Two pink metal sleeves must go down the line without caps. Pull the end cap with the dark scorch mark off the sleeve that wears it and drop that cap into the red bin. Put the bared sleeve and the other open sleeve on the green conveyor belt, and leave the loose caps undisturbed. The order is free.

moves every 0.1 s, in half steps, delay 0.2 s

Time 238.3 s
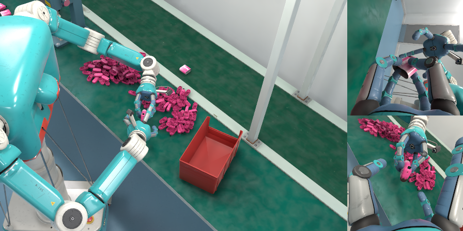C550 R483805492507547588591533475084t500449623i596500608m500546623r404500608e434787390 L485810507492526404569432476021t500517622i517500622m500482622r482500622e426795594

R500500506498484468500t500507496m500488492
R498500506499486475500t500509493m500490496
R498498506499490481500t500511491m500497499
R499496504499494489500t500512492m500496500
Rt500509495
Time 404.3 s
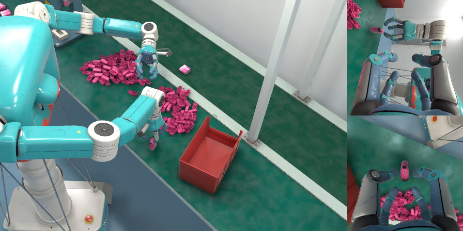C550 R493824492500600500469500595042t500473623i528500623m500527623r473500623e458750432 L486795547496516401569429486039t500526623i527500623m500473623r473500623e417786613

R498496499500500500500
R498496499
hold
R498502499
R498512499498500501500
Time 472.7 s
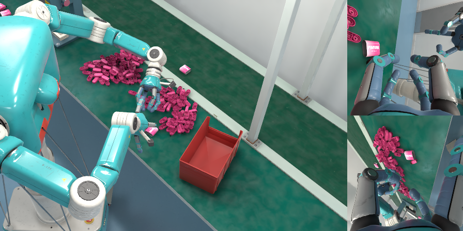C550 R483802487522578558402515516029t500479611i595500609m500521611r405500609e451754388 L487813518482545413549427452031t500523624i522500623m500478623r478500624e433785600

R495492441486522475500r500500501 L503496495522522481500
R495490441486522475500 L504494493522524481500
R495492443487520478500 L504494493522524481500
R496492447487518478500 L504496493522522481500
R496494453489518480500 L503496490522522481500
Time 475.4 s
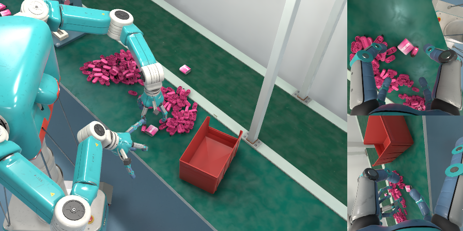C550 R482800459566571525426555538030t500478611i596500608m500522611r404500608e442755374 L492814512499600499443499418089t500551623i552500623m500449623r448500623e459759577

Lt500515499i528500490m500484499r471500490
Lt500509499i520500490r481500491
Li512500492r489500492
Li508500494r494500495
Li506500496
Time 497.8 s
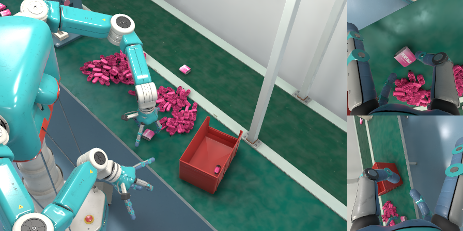C550 R488797418571571499436565540030t500478611i596500608m500522611r404500608e424742354 L488829505501600503409500541053t500533623i594500611m500467623r404500609e461759569

L498524499
L498520499
L498518501
L498510501
hold
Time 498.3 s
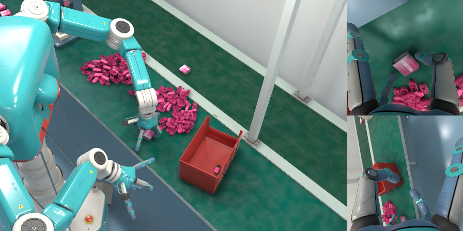C550 R488797418571571498436565540030t500478611i596500608m500522611r404500608e424742354 L488837505501600503409500541053t500533623i594500611m500467623r404500609e460763567

L500496500
Lt500496500i503500498m500505500
Lt500488500m500512500
Lm500512500
Lt500498500m500503499
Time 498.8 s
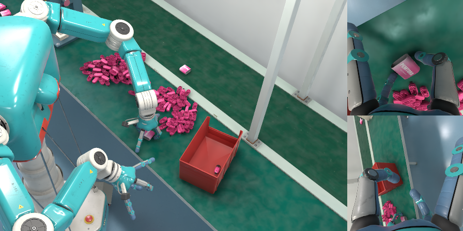C550 R488797418571571498436565540030t500478611i596500608m500522611r404500608e424742354 L488839506501600503409500541050t500531623i595500610m500468623r404500609e459764567

Lt500497498i499500501m500508497r501500501
Lt500493496i495500504m500513494r504500504
Lt500491497m500512496r507500505
Li495500504r506500505
Li495500504r505500504
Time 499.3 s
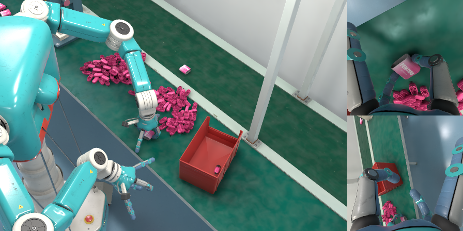C550 R488797418571571498436565540030t500478611i596500608m500522611r404500608e424742354 L488839505501600503409500541036t500525623i594500611m500476623r406500611e459764567

Li495500504r506500504
Li494500504
L498494499i494500504r504500503
L498484499i495500503r505500503e499500502
L500472500i495500503r505500503e500496506
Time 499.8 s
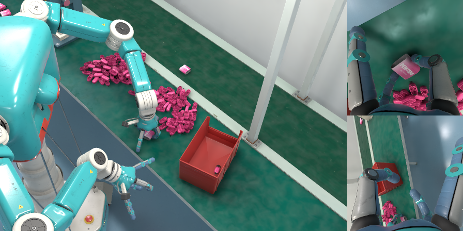C550 R488797418571571498436565540030t500478611i596500608m500522611r404500608e424742354 L488839505501600503409500541036t500525623i586500616m500475623r415500617e459764567

L500462500i496500502r502500501
L500454500i496500502r502500501
L498454499
L498458501i497500501r502500501
L498472499
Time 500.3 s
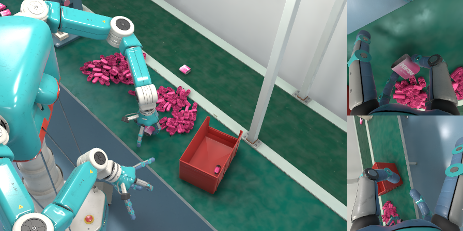C550 R488797418571571499436565540030t500478611i596500608m500522611r404500608e424742354 L488831505501600503409500541036t500525623i580500620m500475623r419500620e460761569

Li497500501r502500501
L498496499
hold
L497494503
L491478516502500494500
L487460534502500486500
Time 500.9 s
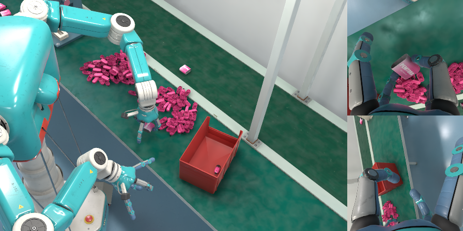C550 R488797418571571498436565540030t500478611i596500608m500522611r404500608e424742354 L488826505501600503409500541036t500525623i576500621m500475623r421500621e461758570

L487454557499494479500
L488454575498488477500
L489460592497482474500
L493468602495476474500
L497474605492474475500
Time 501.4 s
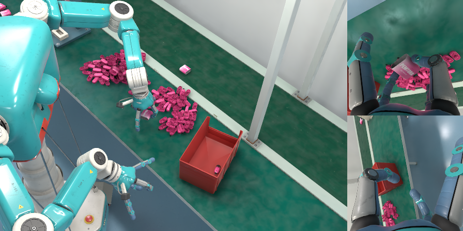C550 R488797418571571499436565540030t500478611i596500608m500522611r404500608e424742354 L486818517515599503408513537036t500525623i576500621m500475623r421500621e459752584

L498476605492474477500
L498478605492472477500
L500480606491472479500
L502482606492472483500
L504488607493470488500
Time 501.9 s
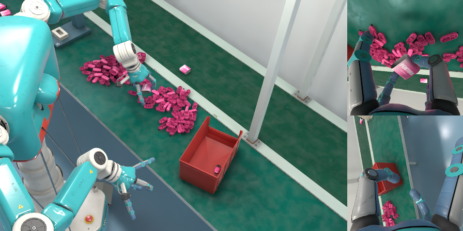C550 R488797418571571499436565540030t500478611i596500608m500522611r404500608e424742354 L486811546537593503408537513036t500525623i576500621m500475623r421500621e444746612

L510494608492468492500
L512498607491468495500
L517504606491468504500
L520510603489468509500
L523516597488470513500
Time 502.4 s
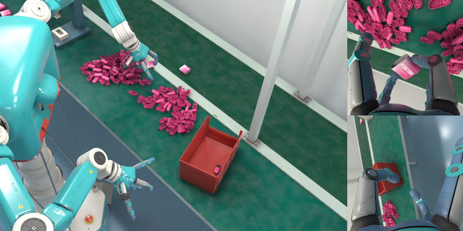C550 R488797418571571499436565540030t500478611i596500608m500522611r404500608e424742354 L488809576546589508413546483036t500525623i576500621m500475623r421500621e424739628

L524520594489470518500
L527520590488472520500
L526522586488474520500
L526524586490472522500
L525526583489472524500
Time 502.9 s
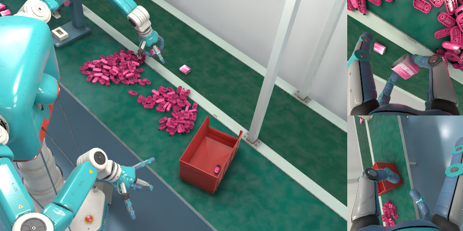C550 R488797418571571499436565540030t500478611i596500608m500522611r404500608e424742354 L495814603530595509417530454036t500525623i576500621m500475623r421500621e420737630

L525532577491478525500
L525542569493482525500
L519542551496490522500
L512536532498496516500
L504520516500498508500
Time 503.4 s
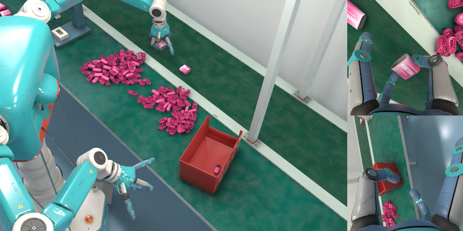C550 R488797418571571498436565540030t500478611i596500608m500522611r404500608e424742354 L502824624506600503425506434036t500525623i576500621m500475623r421500621e430746623

hold
L499496502502500501500
hold
hold
L498514501
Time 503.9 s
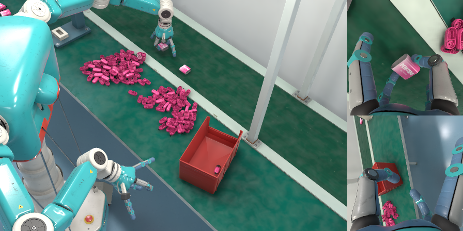C550 R488797418571571498436565540030t500478611i596500608m500522611r404500608e424742354 L503830628497600502426499432036t500525623i576500621m500475623r421500621e437752617

L498532501499500498500
L498532499
L498522499499500498500
L498518499
L498514499t500494498m500508498r501500500
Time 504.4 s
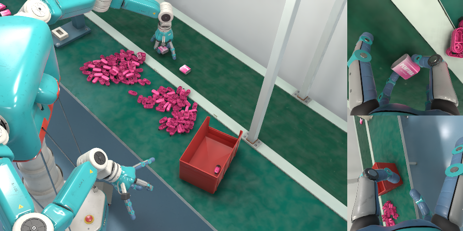C550 R488797418571571498436565540030t500478611i596500608m500522611r404500608e424742354 L503835629498600502426500432036t500525623i576500621m500475623r421500621e438755615

L500506500t500498499m500503499
Lt500501500m500499500r499500500
Lt500502500m500498500r499500500
Lt500503500m500497500
Lt500504500m500496500
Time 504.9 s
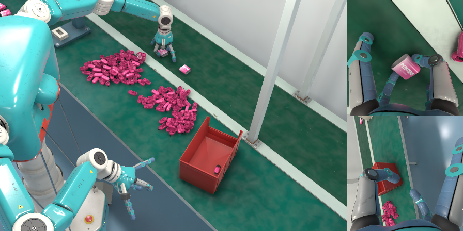C550 R488797418571571499436565540030t500478611i596500608m500522611r404500608e424742354 L503839629499600501426500432038t500526623i576500621m500474623r421500621e438758614

L498496499t500506500i509500495m500493500r492500495
Lt500505500i512500494r488500492
Li515500491r488500491
Lt500502500i512500491r491500493
Li508500493r493500494
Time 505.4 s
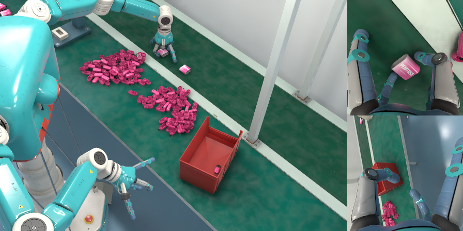C550 R488797418571571498436565540030t500478611i596500608m500522611r404500608e424742354 L503839628499600501426500432051t500532623i585500617m500467623r414500616e438758614

Li506500495
Li503500498
Lr498500499
Li501500500
Rt500496500m500504500 L498492499r499500499
Rt500490502m500513504 L498472499
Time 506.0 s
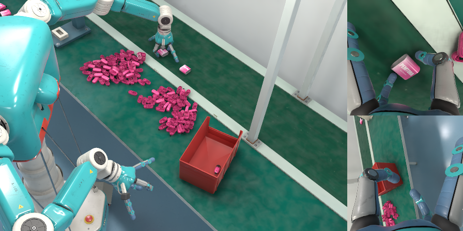C550 R488797418571571498436565540030t500478611i596500608m500522611r404500608e424742354 L503839629499600501426500432054t500534623i596500609m500466623r405500609e438758614

Rt500486507m500519511 L500450500t500504500m500496500
Rt500485510 L499438496501500498500t500513500i501500499m500487500r497500497
L497434487502500494500t500517500m500482500r497500497
L496432470504500485500
L495432451507500475500r497500497
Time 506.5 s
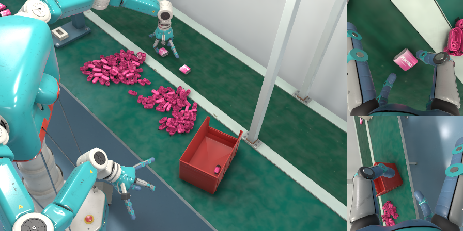C550 R488797418571571498436565540060t500464618i596500608m500538620r404500608e424742354 L503831628499600502426501432062t500538623i595500610m500463623r407500611e436752618

L494434438508500469500
Rt500499500 L494436430509502465500m500499500
Rt500499500 L493438428508502463500
L493438428507502465500
L492442431509500467500
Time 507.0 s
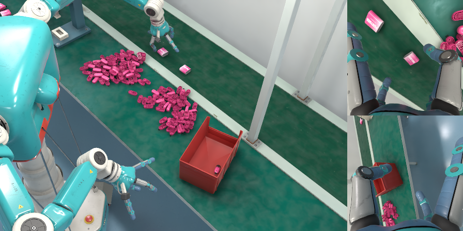C550 R488797418571571498436565540069t500459622i596500608m500541622r404500608e424742354 L503813615523597509429523434089t500551623i595500610m500448623r406500611e424738628

L494444436509500467500
L495456451505500474500
L496468468503500482500
L499482481503500490500
hold
